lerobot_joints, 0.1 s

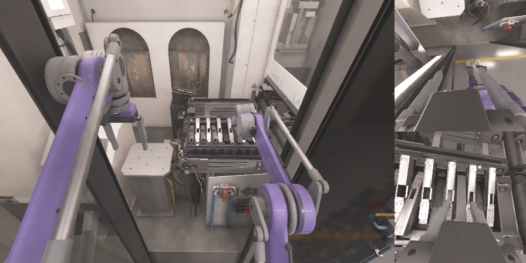R joints 1 47 88 -6 49 1, 808 -209 1060, 61 -9 -79, -3 -100 9, 44. L joints 4 8 64 0 86 -4, 447 208 1260, 0 0 -100, 0 -100 0, 80. Torso joints 333. Camera 43 0 1626, 79 1 -61, 1 -100 0
{"right_j1.pos": 0.9, "right_j2.pos": 46.7, "right_j3.pos": 88.3, "right_j4.pos": -6.0, "right_j5.pos": 48.5, "right_j6.pos": 1.4, "right_grip.pos": 56, "left_j1.pos": 4.1, "left_j2.pos": 8.3, "left_j3.pos": 63.7, "left_j4.pos": 0.3, "left_j5.pos": 86.0, "left_j6.pos": -4.1, "left_grip.pos": 100, "t1.pos": 332.6}

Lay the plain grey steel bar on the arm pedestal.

{"right_j1.pos": 1.1, "right_j2.pos": 49.5, "right_j3.pos": 88.7, "right_j4.pos": -5.9, "right_j5.pos": 48.5, "right_j6.pos": 1.2, "right_grip.pos": 56, "left_j1.pos": 4.1, "left_j2.pos": 8.3, "left_j3.pos": 63.7, "left_j4.pos": 0.3, "left_j5.pos": 86.0, "left_j6.pos": -4.2, "left_grip.pos": 100, "t1.pos": 332.6}
